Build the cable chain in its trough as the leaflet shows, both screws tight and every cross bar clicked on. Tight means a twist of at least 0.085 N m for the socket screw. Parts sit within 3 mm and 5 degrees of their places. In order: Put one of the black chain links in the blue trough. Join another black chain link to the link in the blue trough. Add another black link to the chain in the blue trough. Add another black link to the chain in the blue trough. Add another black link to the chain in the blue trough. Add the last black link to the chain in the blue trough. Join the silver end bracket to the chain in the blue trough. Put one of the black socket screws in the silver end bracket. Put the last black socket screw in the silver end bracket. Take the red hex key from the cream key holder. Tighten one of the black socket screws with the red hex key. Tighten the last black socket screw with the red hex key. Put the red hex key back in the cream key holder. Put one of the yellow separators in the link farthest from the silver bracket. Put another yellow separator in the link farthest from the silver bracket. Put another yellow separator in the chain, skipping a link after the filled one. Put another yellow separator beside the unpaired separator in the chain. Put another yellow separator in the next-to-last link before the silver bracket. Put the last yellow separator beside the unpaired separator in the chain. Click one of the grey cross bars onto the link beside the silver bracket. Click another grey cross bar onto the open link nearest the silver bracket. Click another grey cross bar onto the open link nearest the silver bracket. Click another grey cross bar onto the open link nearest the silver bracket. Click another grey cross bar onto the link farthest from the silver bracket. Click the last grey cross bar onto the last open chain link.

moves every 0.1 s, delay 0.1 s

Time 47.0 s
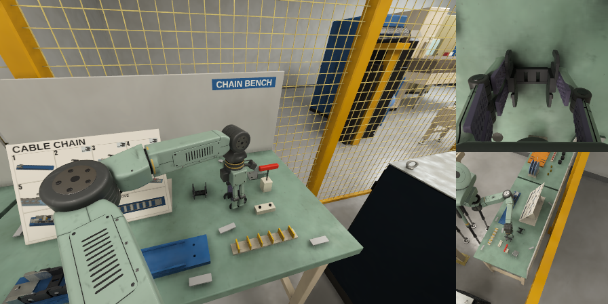C531 R505619360500600500457500590055e434558304 E480531

hold
R500494500
R500484500
R495479495
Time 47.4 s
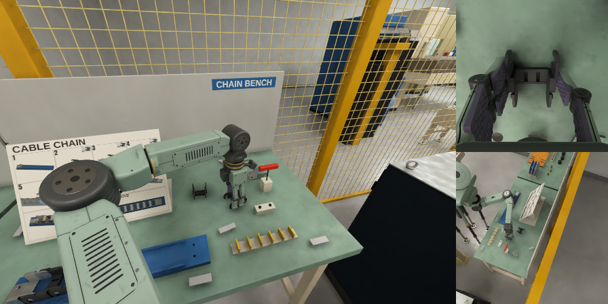C531 R505619360500600500457500590055e434558304 E480531

R484481486501501500500
R472483476501503500500
R463485467501503501500
R459488463501503501500
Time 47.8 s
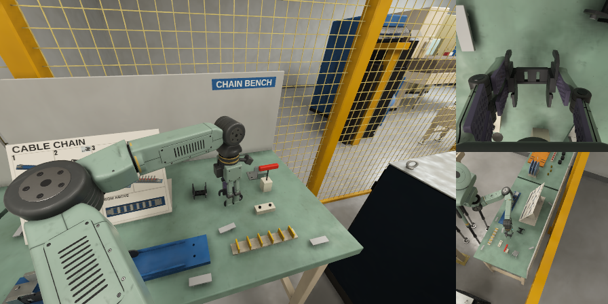C531 R498610355500600502459498591055e429554296 E480531

R457490461502504501500
R456491461501504501500
R456492461501504501500
R456494461501504501500
